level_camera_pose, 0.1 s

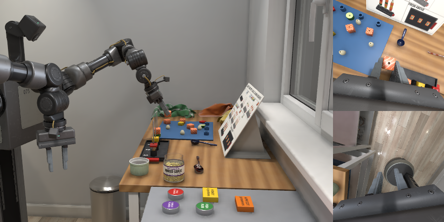R -348 409 1062, 0 100 0, -89 0 -46, 32. L 1 362 1653, 53 85 3, 5 0 -100, 31. Base. Camera 511, 0 21 98, 100 0 0
R413602515500600500411500454032 L500590663553585503505500400031 B500500500

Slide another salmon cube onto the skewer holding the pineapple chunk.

L499583651553585501501500400026
